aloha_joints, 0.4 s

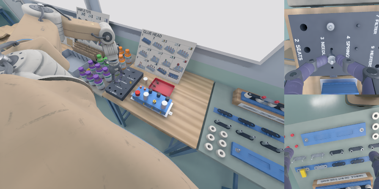R joints 131 2 136 76 53 51 102, 452 -431 275, 0 0 -100, 0 100 0, 126, tips 0 -74 146, 0 74 147. L joints 99 76 -119 100 -69 -1 -53, 302 505 57, 0 0 -100, 97 23 0, 12, tips 0 14 146, 0 -14 146. Torso joints 610. Base. Head 44 55. Camera 68 52 579, 41 40 -82, 70 -72 0
[1.733, 1.319, -2.083, 1.749, -1.209, -0.024, -0.926, 0.09, 0.000, 0.014, 0.146, 0.000, -0.014, 0.146, 2.294, 0.043, 2.374, 1.318, 0.925, 0.890, 1.782, 1.00, 0.000, -0.074, 0.146, 0.000, 0.074, 0.147, 0.610, 0.000, 0.000, 0.000, 0.769, 0.961]

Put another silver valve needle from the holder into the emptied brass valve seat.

[1.785, 1.339, -2.055, 1.774, -1.286, -0.010, -0.919, 0.00, 0.000, 0.010, 0.144, 0.000, -0.007, 0.144, 2.295, 0.043, 2.373, 1.319, 0.925, 0.889, 1.781, 1.00, 0.000, -0.074, 0.146, 0.000, 0.074, 0.147, 0.610, 0.000, 0.000, 0.000, 0.769, 0.961]
